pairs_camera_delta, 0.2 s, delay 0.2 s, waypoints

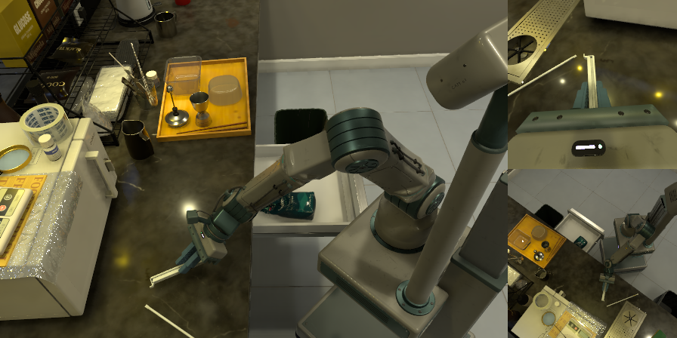R -175 238 1058, -65 70 29, -41 -65 63, 15. Camera 1830, -6 -67 -74

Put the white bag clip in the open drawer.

position x=+36 y=-86 z=-6 rotation rx=+0.1 ry=+0.0 rz=-0.1 grip=-7
